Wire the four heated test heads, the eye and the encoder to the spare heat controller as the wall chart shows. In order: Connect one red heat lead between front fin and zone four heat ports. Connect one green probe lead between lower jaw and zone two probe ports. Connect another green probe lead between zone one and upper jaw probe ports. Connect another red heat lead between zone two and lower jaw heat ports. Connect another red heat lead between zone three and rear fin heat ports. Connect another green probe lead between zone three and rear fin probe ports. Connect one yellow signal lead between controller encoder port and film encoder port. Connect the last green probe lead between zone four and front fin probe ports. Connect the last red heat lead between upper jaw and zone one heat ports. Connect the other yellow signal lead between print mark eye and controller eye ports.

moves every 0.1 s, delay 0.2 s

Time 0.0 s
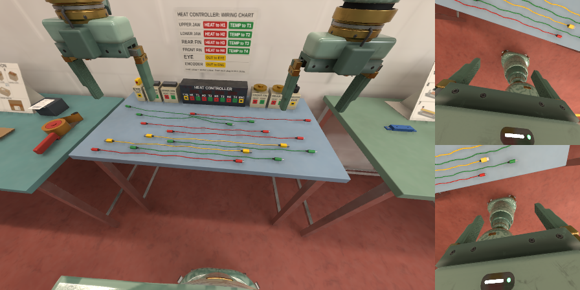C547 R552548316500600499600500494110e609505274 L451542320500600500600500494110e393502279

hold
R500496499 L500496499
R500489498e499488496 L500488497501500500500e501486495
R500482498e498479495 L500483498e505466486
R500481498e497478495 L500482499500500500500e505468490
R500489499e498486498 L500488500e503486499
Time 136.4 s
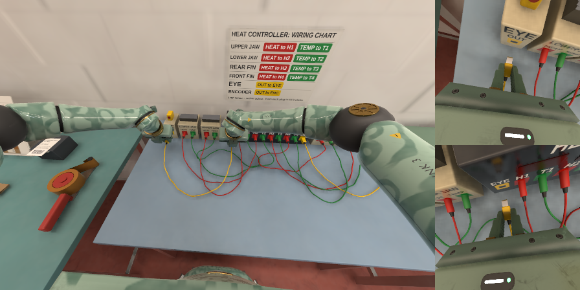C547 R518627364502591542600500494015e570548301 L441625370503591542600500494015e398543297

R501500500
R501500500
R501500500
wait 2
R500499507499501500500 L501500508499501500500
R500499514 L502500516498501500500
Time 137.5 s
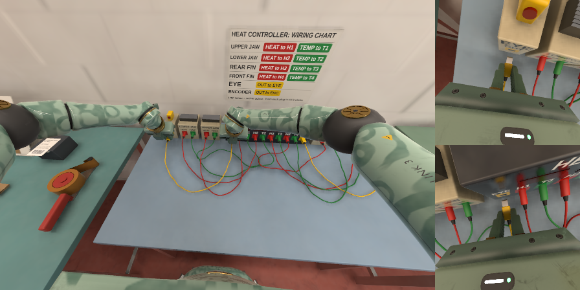C547 R518627370503591541600500493015e566550301 L441625376503592540600500493015e403545299

R501499509501500500500 L501499509502500500500
R501500510502500500500 L501500510502500500500
R501500513 L500501512
R501500513502500499500 L500501512501500500500
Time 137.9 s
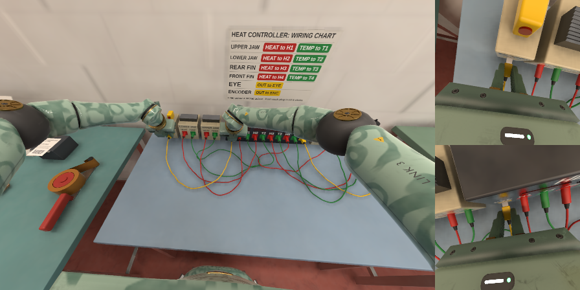C547 R519627373503591541600500493015e563551302 L442625380503591542600500493015e406546301

R501500513 L500501511502500500500
R501500508
R501500504 L500501502501500500500
R501500499501500501500 L499501497499500500500
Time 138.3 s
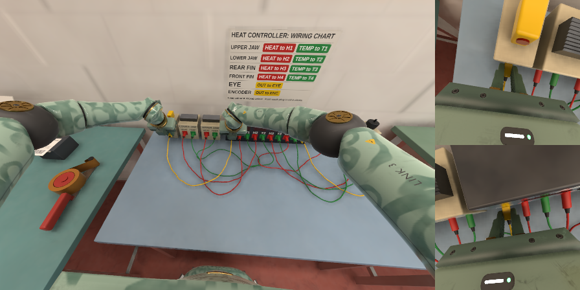C547 R519627375504591541600499493015e561552302 L442625383503591542600500493015e408547303

R501499498 L499501496
R501499499500500500500
R501499499
hold
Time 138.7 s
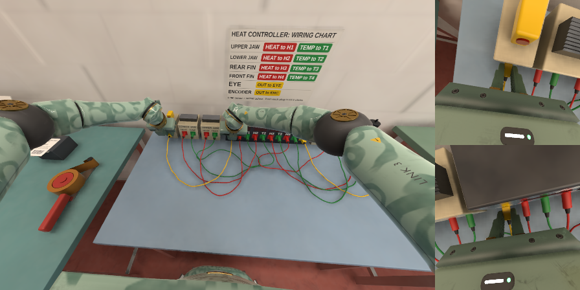C547 R518627374503591542600500493015e563551301 L442624381503591541600500493015e406546301

R501500499500501500510 L500501497499500500510
hold
hold
hold
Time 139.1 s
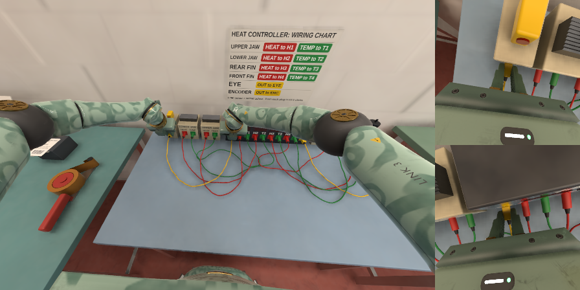C547 R519627374503591541600500492025e563551301 L442625381504591541600499492025e406546301

R500497499 L500498499
R499490499 L500491499
R500482497 L500482498
R502473492 L499474494
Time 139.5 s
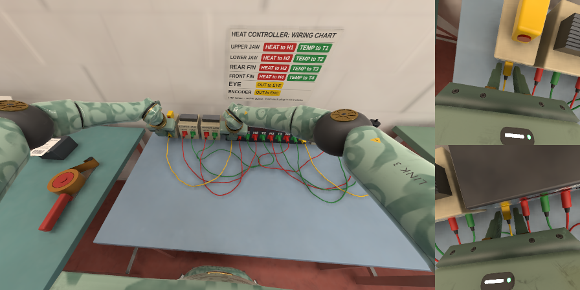C547 R519626374503591541600500492025e563550301 L442624380504591541600499492025e406545301

R506467486500500500515 L499470489500500501515
R513465479 L499468484
R519466473 L499467479500500500500
R524470470 L499468475
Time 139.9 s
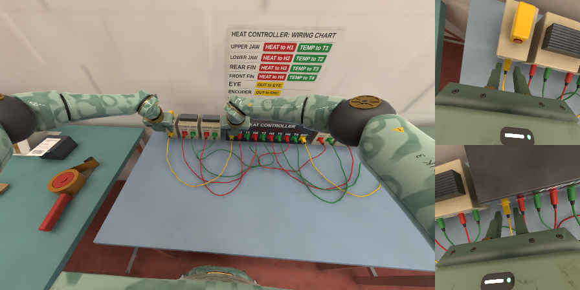C547 R521613368503591542600500492040e572539301 L441612376503591541600500493040e401537298

R526473468 L499470472
R528477466e539482485 L498474469500500500500
R529479465 L498477467
R531481465 L498478465
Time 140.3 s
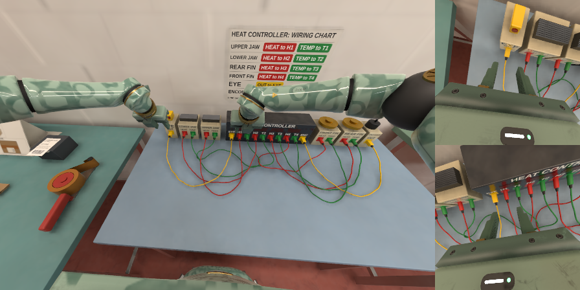C547 R530602357503591542600500493040e589529296 L441601366503591541600500493040e392529291

R531484466 L498480466
R525488472 L498485472
R518492480 L498490479
R510496489 L499496489
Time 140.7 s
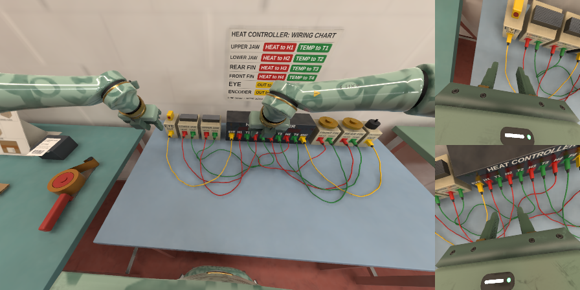C547 R544593342503590543600501493040e604523287 L440591351503591541600500493040e384525283

R503499496499500499500 L500499496
hold
R500500500
hold
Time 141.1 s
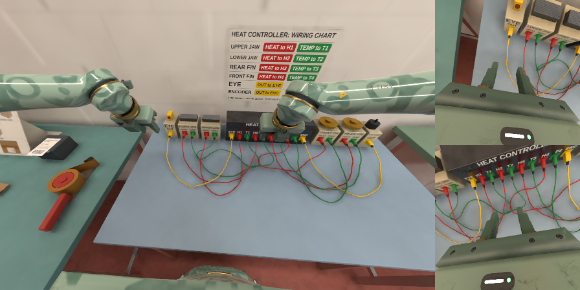C547 R546593339503591542600500493040e607522285 L440590348503591541600500493040e383524281

hold
hold
hold
hold
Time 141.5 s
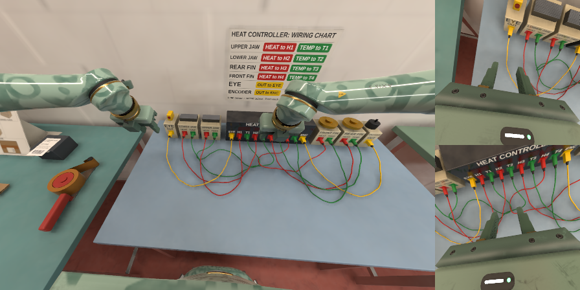C547 R546593339503591542600500493040e607522285 L440590348503591541600500493040e383524281

hold
hold
hold
hold
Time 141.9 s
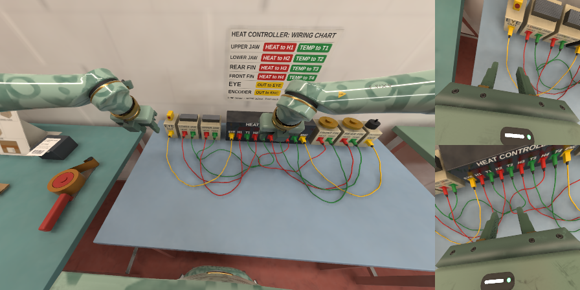C547 R546593339503591542600500492040e607522285 L440590348503591541600500493040e383524281

done
